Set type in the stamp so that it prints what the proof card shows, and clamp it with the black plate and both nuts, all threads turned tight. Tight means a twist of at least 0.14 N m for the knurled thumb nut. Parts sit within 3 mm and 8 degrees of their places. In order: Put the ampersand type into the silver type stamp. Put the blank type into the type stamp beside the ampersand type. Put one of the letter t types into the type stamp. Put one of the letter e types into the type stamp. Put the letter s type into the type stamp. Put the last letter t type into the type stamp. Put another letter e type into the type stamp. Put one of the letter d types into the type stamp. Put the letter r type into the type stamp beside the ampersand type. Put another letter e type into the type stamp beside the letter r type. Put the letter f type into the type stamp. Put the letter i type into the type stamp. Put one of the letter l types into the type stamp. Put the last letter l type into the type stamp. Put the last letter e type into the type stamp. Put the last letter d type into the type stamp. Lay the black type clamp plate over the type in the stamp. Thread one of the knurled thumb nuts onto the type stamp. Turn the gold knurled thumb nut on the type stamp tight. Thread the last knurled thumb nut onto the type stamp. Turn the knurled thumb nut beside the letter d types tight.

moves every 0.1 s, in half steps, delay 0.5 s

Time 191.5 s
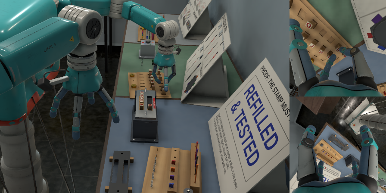C529 R467606417500600500508500600126t500427623i572500623m500572623r428500623e422566362 L522655564500600500600500508015t500514624i596500609m500485623r404500609e471593615

hold
hold
hold
Lt500494500m500505500
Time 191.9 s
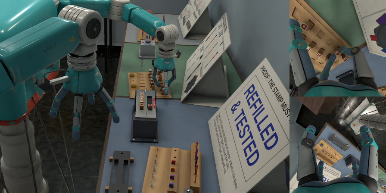C529 R467606417500600500508500600126t500427623i572500623m500572623r428500623e422566362 L523659564500600500600500508018t500516624i596500609m500485623r404500609e471596614

L500496502
Lt500494500m500505500
Lt500494500m500506500
Lt500497498m500503498
Lt500494496i498500502m500509495r501500501
L498496500t500491494i495500504m500514492r504500503
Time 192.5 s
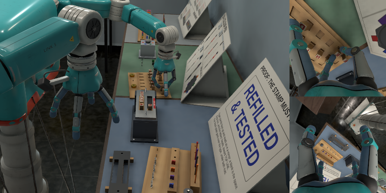C529 R467606417500600500508500600126t500427623i572500623m500572623r428500623e422566362 L523660564500600500600500508015t500514624i596500609m500486623r404500609e471596614

Lm500514492r506500505
Lt500491495i495500504m500514492r506500505
Li495500504r505500504
L500494500i495500504r505500504
